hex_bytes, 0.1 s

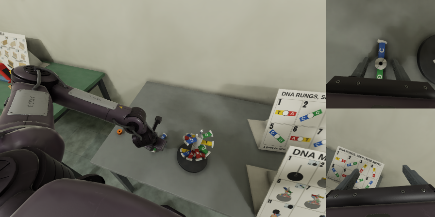R 799 163 36, 8 20 98, 90 -43 1, 110. L -22 601 327, 24 89 39, 85 0 -53, 60. Base. Head 26 47. Camera 619, 0 73 68, 100 0 0

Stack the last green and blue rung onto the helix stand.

800800800800800800000800800800800800800D1B800800800800800
